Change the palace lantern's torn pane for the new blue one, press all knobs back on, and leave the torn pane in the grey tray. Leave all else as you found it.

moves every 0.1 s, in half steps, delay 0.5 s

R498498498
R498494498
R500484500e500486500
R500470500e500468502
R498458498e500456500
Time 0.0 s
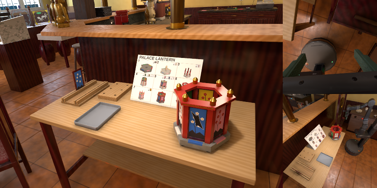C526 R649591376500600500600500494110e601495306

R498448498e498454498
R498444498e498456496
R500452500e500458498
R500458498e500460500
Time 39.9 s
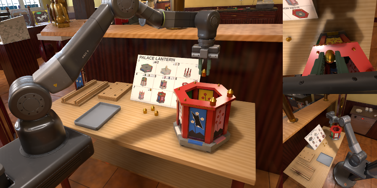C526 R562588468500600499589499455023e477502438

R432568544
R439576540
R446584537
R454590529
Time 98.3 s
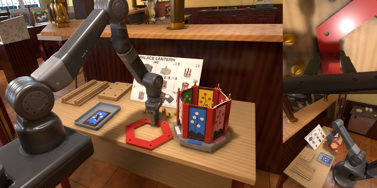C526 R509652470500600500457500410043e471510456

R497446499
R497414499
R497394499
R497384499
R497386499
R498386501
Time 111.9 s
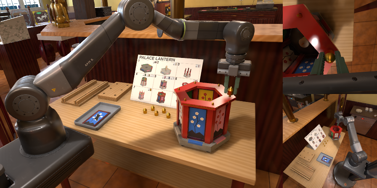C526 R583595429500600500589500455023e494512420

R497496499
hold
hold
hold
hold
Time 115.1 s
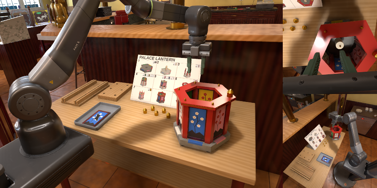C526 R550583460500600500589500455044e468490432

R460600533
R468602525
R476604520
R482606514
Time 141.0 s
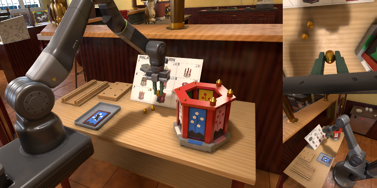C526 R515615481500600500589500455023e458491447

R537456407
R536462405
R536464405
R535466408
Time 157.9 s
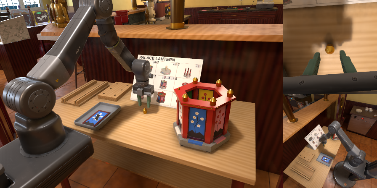C526 R496642497501600500589499455044e455506466

hold
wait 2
R497518499
R497536499
R497546499
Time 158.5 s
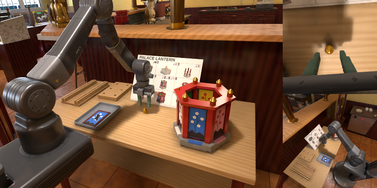C526 R496642497501600500589499455044e455506466

R500540500
R499524498
hold
hold
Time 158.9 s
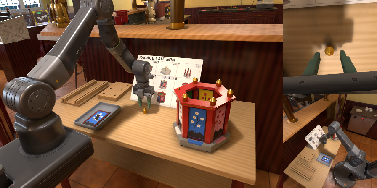C526 R496645497500600500589499455044e455507467

R499498498500500500460
R499498498500500500460
R499498498500500500460
hold
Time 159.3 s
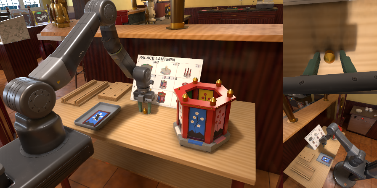C526 R496652497500600500589499455044e457513470

R497498499500500500476
hold
hold
hold
hold
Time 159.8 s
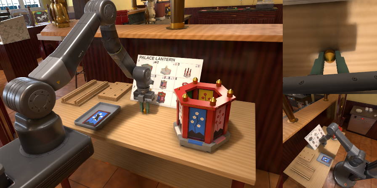C526 R496652497500600500589500455023e458513470

hold
R501476497
R505448496
R516422482
R527410466
R540408452
R547414444
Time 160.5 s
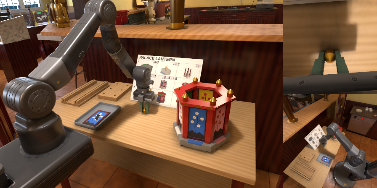C526 R496652497500600500589500455023e457513470

R550418440
R549418439
R549416439
R549416439
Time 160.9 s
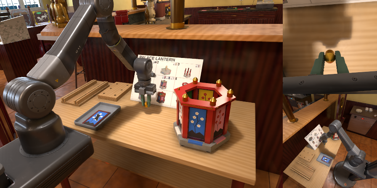C526 R500635493501600500589500455023e456499459

R549418439
R547418439
R548416441
R549418443
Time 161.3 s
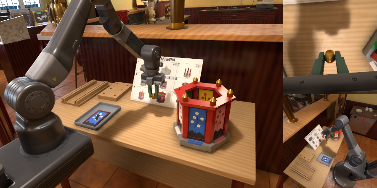C526 R511617480500600500589500455023e457489446

R549422443
R548434446
R539470454
R527508468
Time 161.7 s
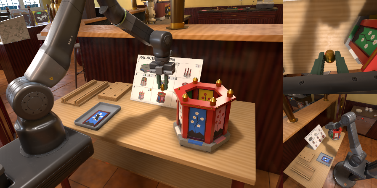C526 R521602468500600500589500455023e457484436

R514536483
R503544492
R498530496
hold
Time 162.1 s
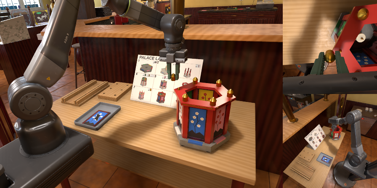C526 R533584455500600500589500455023e458480426

hold
hold
hold
hold
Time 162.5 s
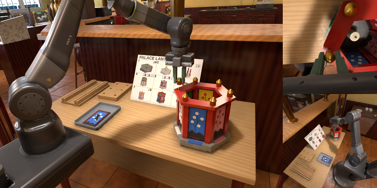C526 R536591452500600500589500455023e462483427

R496498500
R494498501
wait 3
R499502498
R499508498
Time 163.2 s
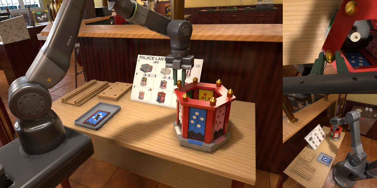C526 R536592452500600500589500455023e462483427

R497514499
R497516499
R497516499
R497514499
R497508499
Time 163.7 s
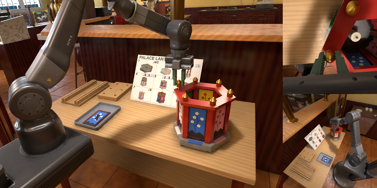C526 R536593452500600500589500455023e462483427

hold
R497502499
R497498499
R497496499
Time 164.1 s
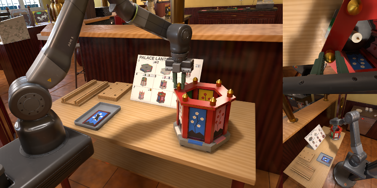C526 R536596452500600500589500455023e464484428

hold
hold
R497500499
R497502499500500500521
hold
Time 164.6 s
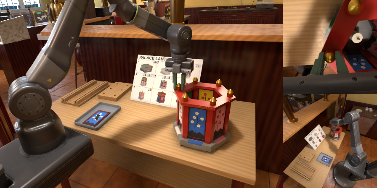C526 R536596452500600500589500455023e464484428

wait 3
R497500499
R497494499
R497474499
R494448496500500500540
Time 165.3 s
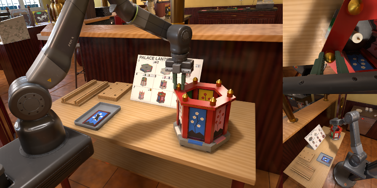C526 R536597452500600500589500455033e464484428

R483422486500500500540
R471408469502500499540
R451424445502500499526
R437448427
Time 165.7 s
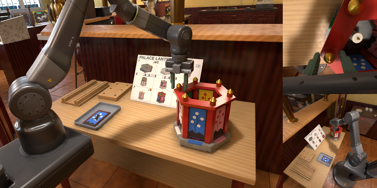C526 R536595452500600500589500455044e463484428

R431464419
R432470421498500501500
R443478436
R458486455
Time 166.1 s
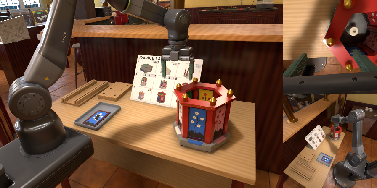C526 R530579445500600501589500455110e453475420

R477494478
hold
hold
hold
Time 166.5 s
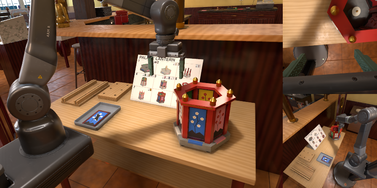C526 R518573430500600501589500455110e442468411

hold
hold
hold
hold
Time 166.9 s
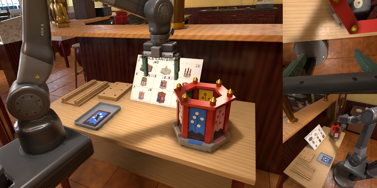C526 R514571426500600500589500455110e436466408

hold
hold
hold
hold
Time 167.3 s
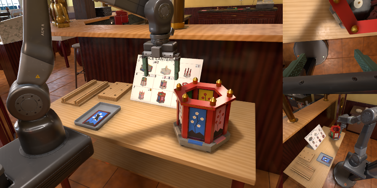C526 R514571426500600500589500455110e436466408

hold
hold
hold
hold
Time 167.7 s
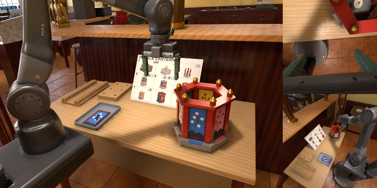C526 R514571426500600500589500455110e436466408

done
